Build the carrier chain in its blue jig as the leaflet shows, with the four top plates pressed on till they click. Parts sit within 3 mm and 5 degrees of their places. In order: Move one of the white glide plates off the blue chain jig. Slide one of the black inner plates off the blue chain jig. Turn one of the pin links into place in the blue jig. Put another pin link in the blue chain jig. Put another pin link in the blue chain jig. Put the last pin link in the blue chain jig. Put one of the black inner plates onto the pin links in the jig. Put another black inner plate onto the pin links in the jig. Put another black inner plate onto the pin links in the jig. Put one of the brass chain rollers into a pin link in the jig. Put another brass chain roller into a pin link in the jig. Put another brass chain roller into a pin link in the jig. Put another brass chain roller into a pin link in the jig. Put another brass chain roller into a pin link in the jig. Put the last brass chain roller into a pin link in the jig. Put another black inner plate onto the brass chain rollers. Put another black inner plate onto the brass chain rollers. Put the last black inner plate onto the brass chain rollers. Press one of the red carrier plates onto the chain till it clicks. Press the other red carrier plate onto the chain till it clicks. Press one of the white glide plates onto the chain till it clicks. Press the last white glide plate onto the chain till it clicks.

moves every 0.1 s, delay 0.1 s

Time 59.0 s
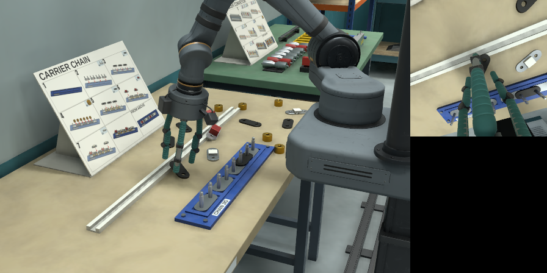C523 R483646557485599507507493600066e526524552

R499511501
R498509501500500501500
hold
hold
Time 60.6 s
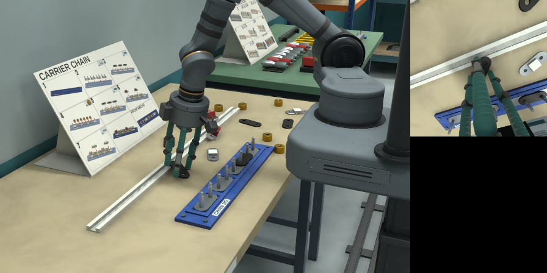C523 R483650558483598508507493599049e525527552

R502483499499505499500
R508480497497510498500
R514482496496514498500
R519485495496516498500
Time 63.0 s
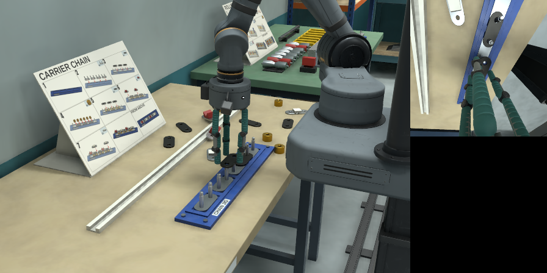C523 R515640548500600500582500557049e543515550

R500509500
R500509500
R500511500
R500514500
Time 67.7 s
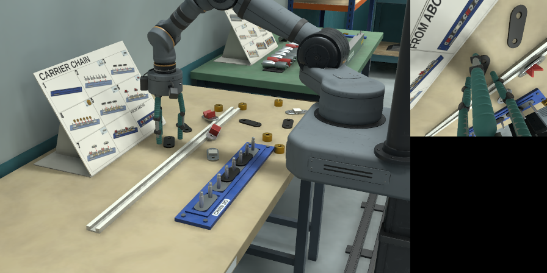C523 R473651609500600500548500588066e514543585

R500505500
R500501500
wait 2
R500500500500500500460
R500500500500500500460
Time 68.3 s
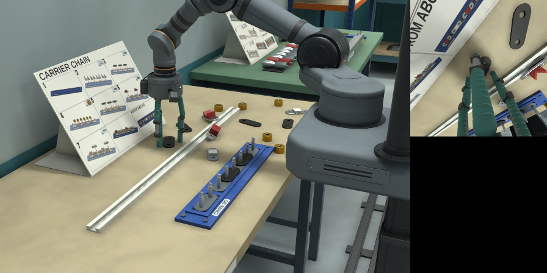C523 R473652609500600500548500588066e513544585

R500500500500500500460
R500500500500500500460
R500500500500500500460
R500500500500500500490
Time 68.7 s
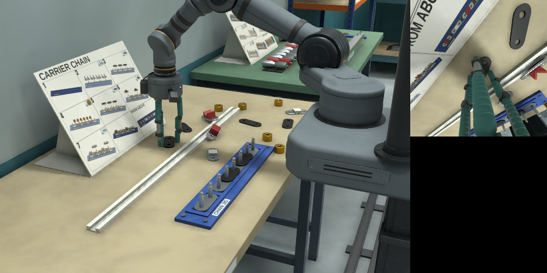C523 R473652609500600500548500588050e513544585

R500500500500500500490
R500500500500500500490
R501493498
R502481494500502500500
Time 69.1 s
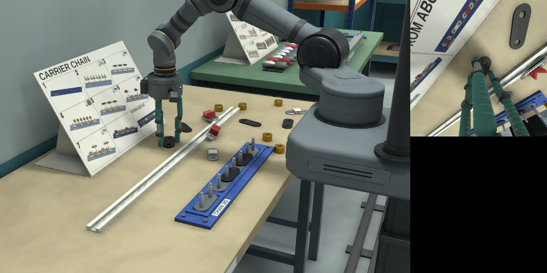C523 R473652609500600500548500588049e514543585

R507472484500504500500
R513471469499506500500
R517475457499508500500
R519481452499508499500
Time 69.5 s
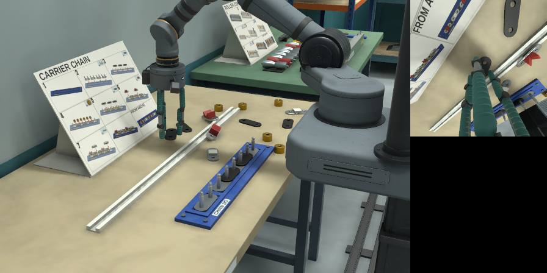C523 R477640597499600500556501583049e521531577

R519485450499507499500
R520488450499507499500
R520490449499507499500
R520492449499508499500
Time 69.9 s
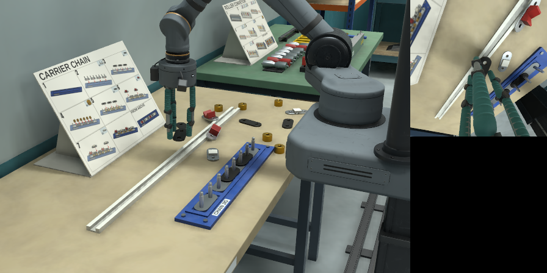C523 R485635578499600501563500577049e528521565

R520493449499507499500e515488474
R520495448499507499500e516492475
R521496448499507499500e513493476
R521498448499507499500e510491475
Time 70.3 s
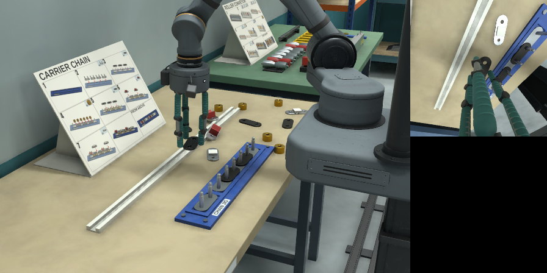C523 R494632553499600501572500569049e535516553

R520501449499507499500
R519502451499507499500
R517505456499507499500
R514508464499506500500
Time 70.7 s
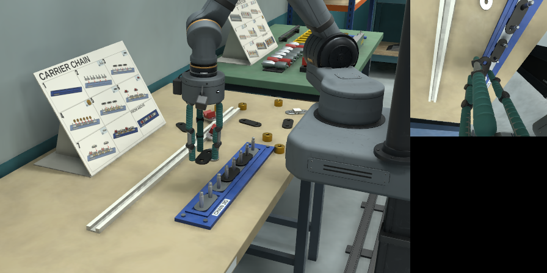C523 R502633533500600501579500561049e537514543

R510510475499505500500
R505510486499503500500
R503507494
R501503498499501499500
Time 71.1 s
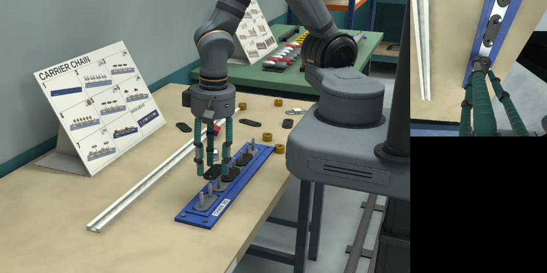C523 R505637526500600501582500557049e536516538

hold
R500500500
R500500500
R500502500
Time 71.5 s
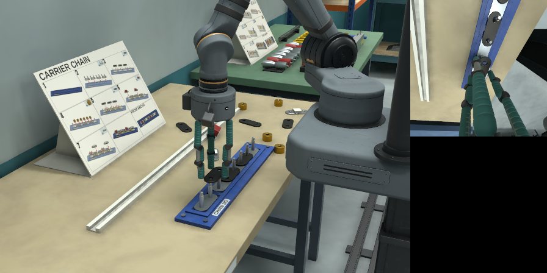C523 R505637525500600500583500556049e536516538

R499505501
R499508501
R500508501
R500509500
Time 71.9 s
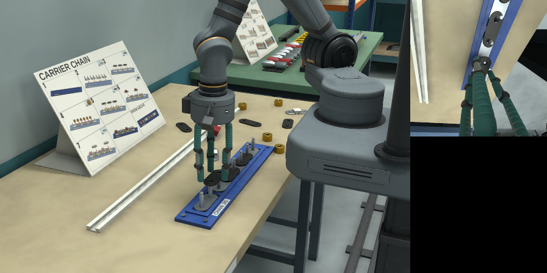C523 R504640526500600500583500556049e534517537

R500509500
R500511500
R500513500
R500514500
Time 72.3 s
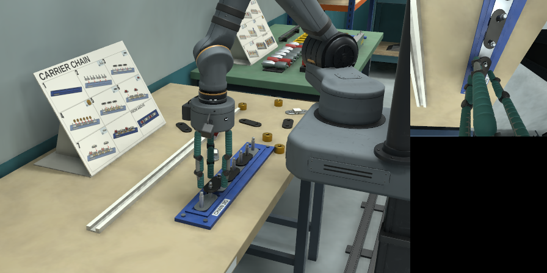C523 R504645526500600500583500556049e531521536

R500512500
R500508500
hold
R500501500
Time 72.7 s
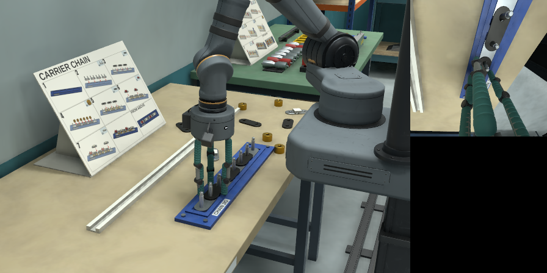C523 R504649526500600500583500556049e529523535

hold
hold
R500500500
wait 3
R500500500500500500510
R500500500500500500509
hold
hold
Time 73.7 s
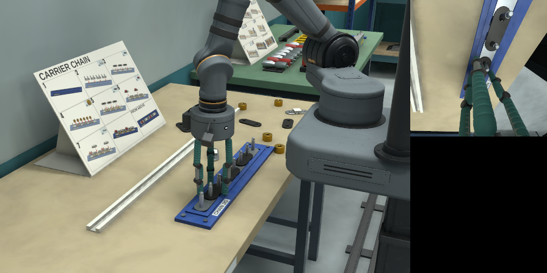C523 R504649526500600500583500556058e529523535

R501495501
R502484505
R506475513
R514472528
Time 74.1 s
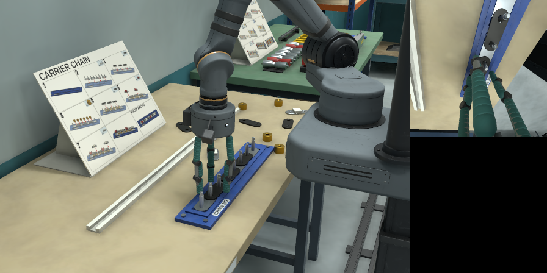C523 R505644527500600500583500556058e533518538

R520475540500500500500
R522481546
R524486548
R524489549
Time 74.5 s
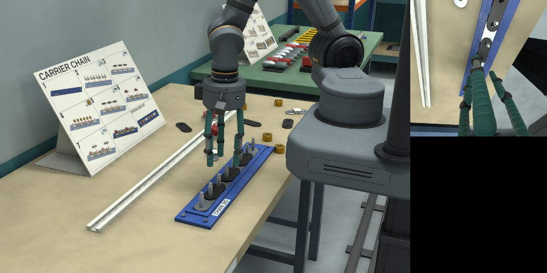C523 R514634544499600499583501556058e547511550

R524491550
R524494550
R525496550
R525498551
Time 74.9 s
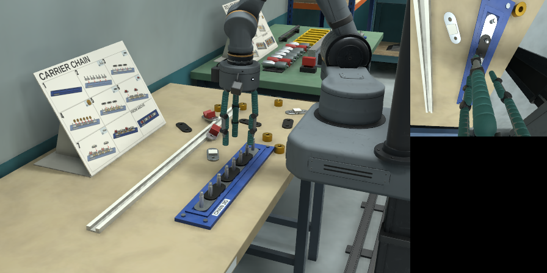C523 R526631567499600499583501556058e558508560

R525500551502499500500
R525502551
R525505551
R524508551
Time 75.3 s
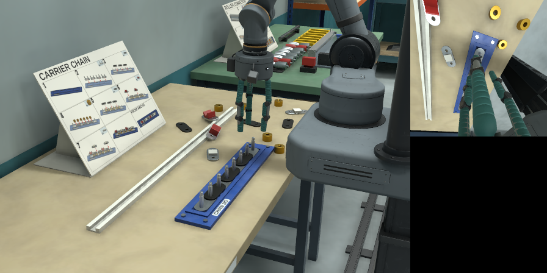C523 R536631585499600499582501557058e565509570

R524511549e509512527
R523516546e507517529
R520520540e504517528
R514523530502500499500e498517524
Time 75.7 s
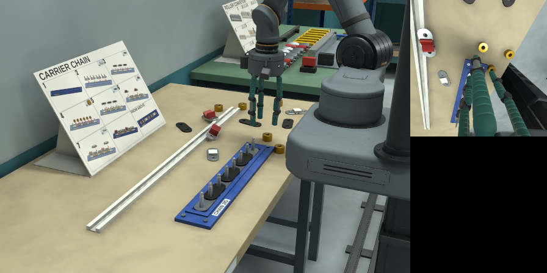C523 R547638607499600499582501557058e569516582

R509523520
R504518510
R502512504
hold
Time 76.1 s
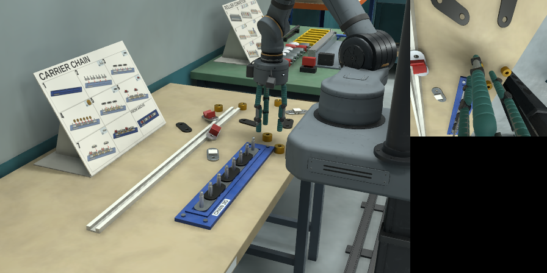C523 R550645612500600500582500557058e567521589

hold
hold
R499507499500500500488
R499513498499500500500
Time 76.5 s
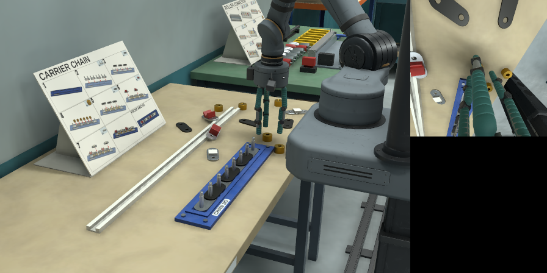C523 R550647612500600500582500557057e566522589

R499514499
R499511500
R500506500
hold
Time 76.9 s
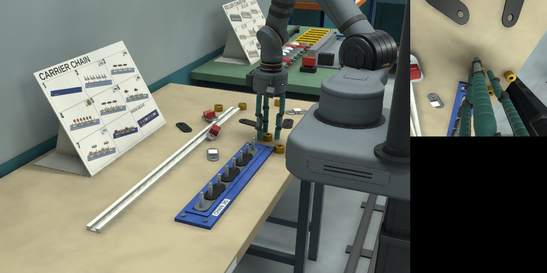C523 R549652612500600499582500557046e564525592

hold
R500500500500500500460
R500500500500500500460
R500500500500500500460
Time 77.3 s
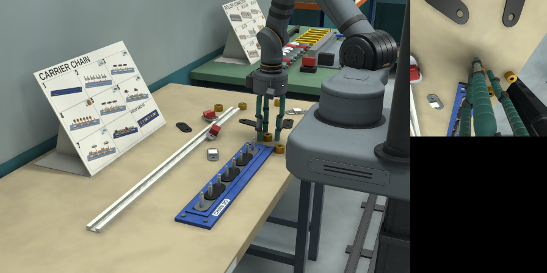C523 R549652612500600499582500557042e564525592

R500500500500500500460
R500500500500500500466
hold
hold
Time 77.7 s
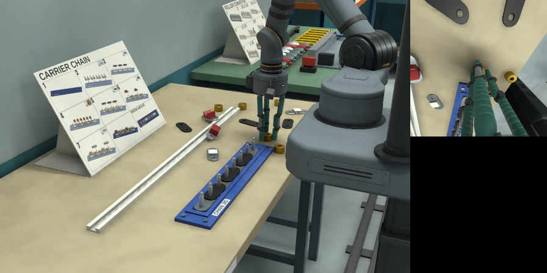C523 R549651612500600499582500557029e564525592

hold
R500497499
R498486496
R495474490
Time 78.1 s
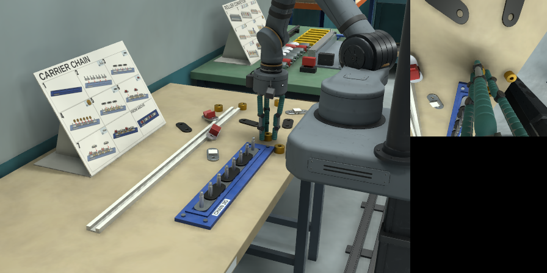C523 R549649611500600500582500557029e565523590

R489468477
R483469464
R479473456
R477479453
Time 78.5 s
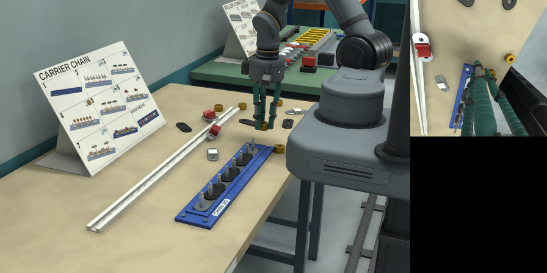C523 R542636598500600501582500557029e566513576

R477485452
R478491454
R481500460e489499483
R485507468e490504488
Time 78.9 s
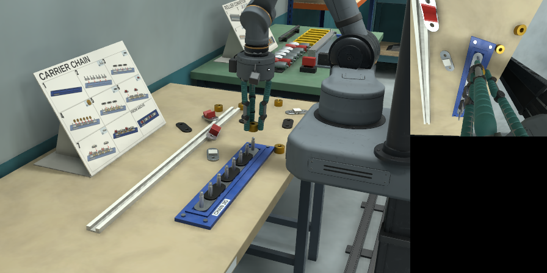C523 R533632579501600501582499557029e562509565

R491511481499500501500e491507495
R496511492e492506499
R498507497e495503501
Re498501500
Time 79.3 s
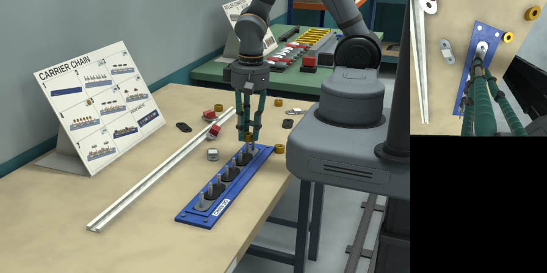C523 R530636574500600500582500557029e558511564

R500500500
hold
hold
R501503501
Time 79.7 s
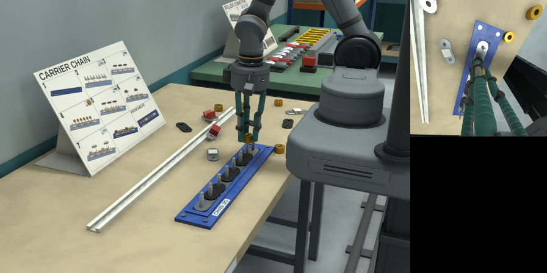C523 R530636574500600500582500557029e558512564

R501506502
R501508501
R500508501
R500509500
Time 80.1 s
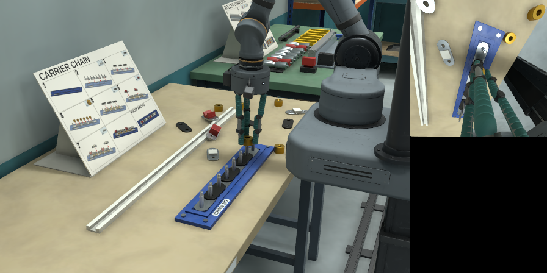C523 R531639575500600500582500557029e556513565

R500509500
R500511500
R500512500
R500512500
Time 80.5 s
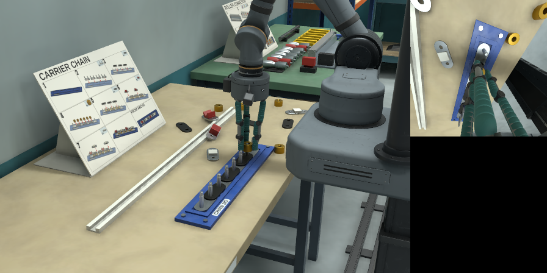C523 R531644575500600500582500557029e552516567

R500510500
R500506500
hold
hold
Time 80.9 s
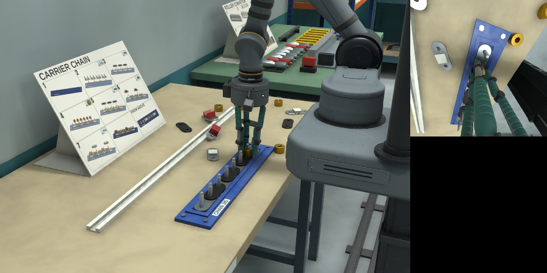C523 R530647575500600500582500557029e550518567

R500500500
hold
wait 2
R500500500500500500517
hold
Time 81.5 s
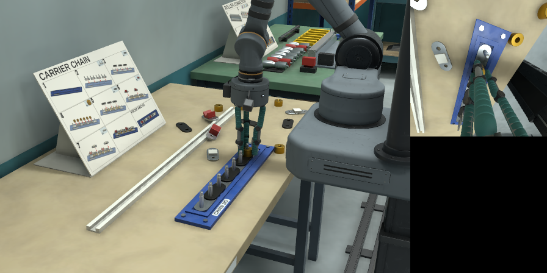C523 R530647575500600500582500557029e550518567

hold
hold
hold
hold
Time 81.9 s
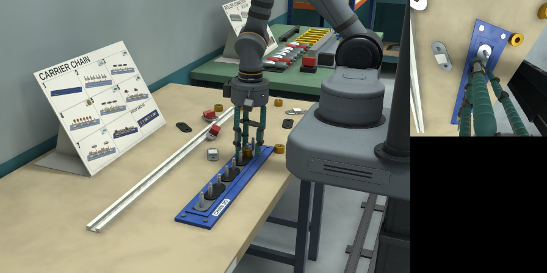C523 R530647575500600500582500557046e550518567

R500495500
R501483500
R507474504
R520473514e537485500
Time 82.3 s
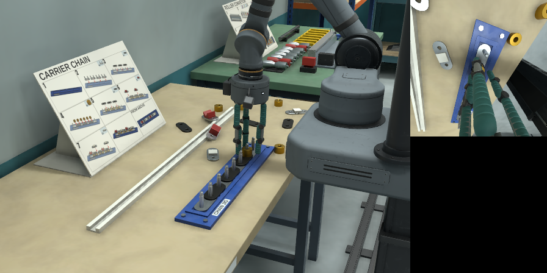C523 R531642575500600500582500557046e556513566

R533479524e543488503
R542489530e539494508
R544499532
R544506532500500499500
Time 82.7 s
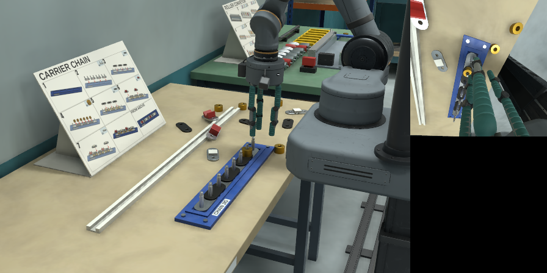C523 R548635586499600500582501557046e572510569

R543509531
R542512529
R538515526
R530516521
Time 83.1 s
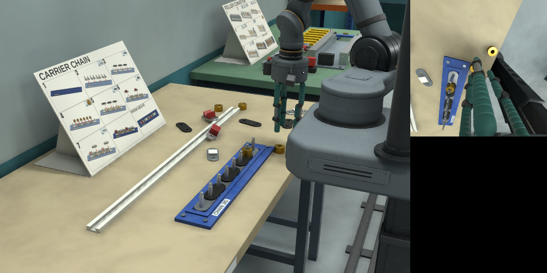C523 R564639597499600499582501557046e581513577

R521516516
R512514510
R505510504
R501504501
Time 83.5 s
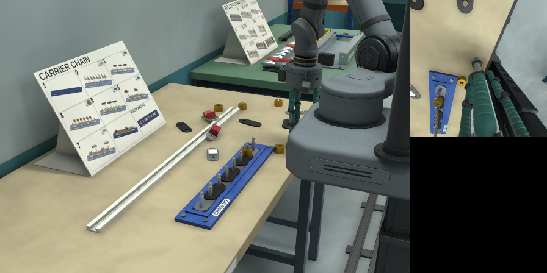C523 R572645603499600499582501557046e583518583

hold
hold
hold
R499507499
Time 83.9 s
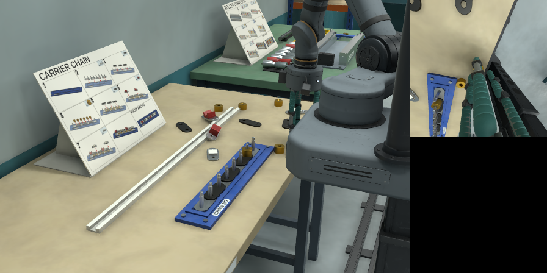C523 R572646603500600500582500557046e583518583

R499513497500501499500
R500514498
R500511499
R500506500
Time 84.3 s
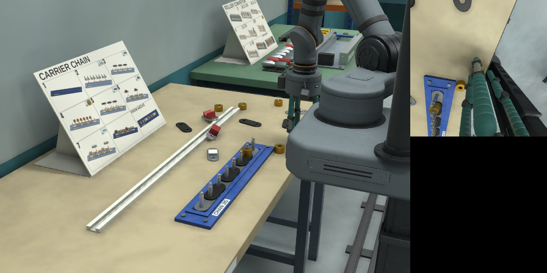C523 R571650602501600500582500557046e580521587

hold
R500500500
hold
R500500500500500500460
R500500500500500500460
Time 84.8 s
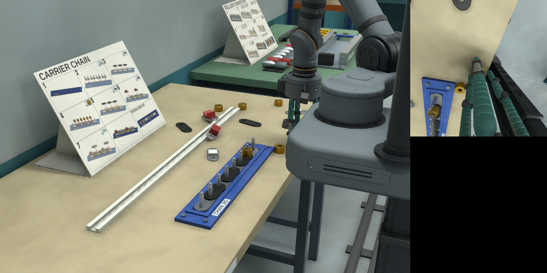C523 R571651602501600500582500557045e579522587

R500500500500500500460
R500500500500500500460
R500500500500500500465
hold
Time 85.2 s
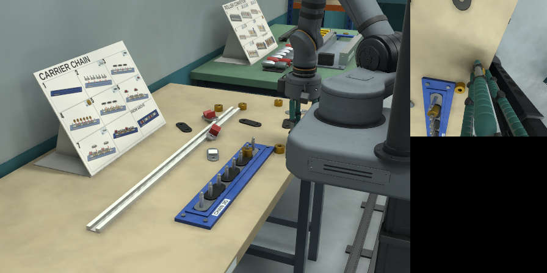C523 R571651602501600500582500557030e579522587

hold
hold
R500498499
R498488498
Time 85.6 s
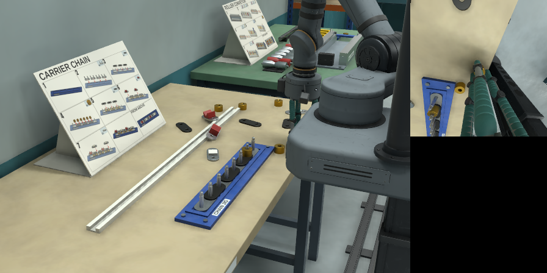C523 R571651602501600500582500557029e580521587

R493477495
R483472485
R472473476
R465478470
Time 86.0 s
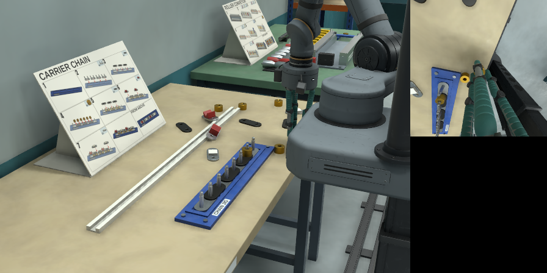C523 R563639595501600501582499557029e579513577

R463483467
R462488467
R462490466e485496480
R461492466499499501500e486499481
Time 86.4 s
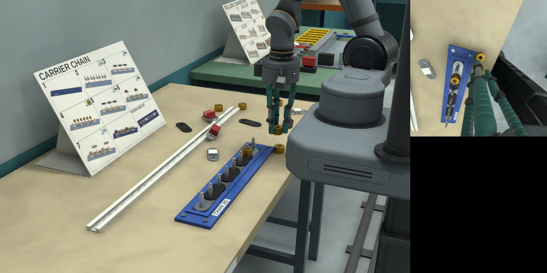C523 R546634581501600501582498557029e571509567

R461494465e485501482
R462497467e481503486
R465500469
R471504474
